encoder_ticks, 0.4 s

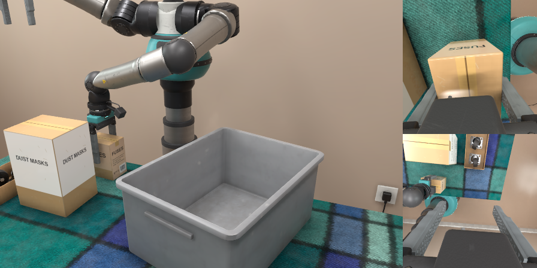R joints 137 54 -109 85 -64 112 -148, 380 -291 1207, 0 0 -100, 0 -100 0, 80. L joints 78 1 -108 90 78 -72 -1, 322 -96 805, 0 0 -100, -100 5 0, 70. Torso joints 246. Camera 1144 579 1284, -85 -36 -38, -39 92 -1
3606,2661,810,3020,1316,3321,364,80,2940,2062,820,3067,2936,1228,2036,70,246

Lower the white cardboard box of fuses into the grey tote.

3607,2661,810,3020,1316,3321,364,80,2952,2066,829,3081,2944,1218,2041,60,246
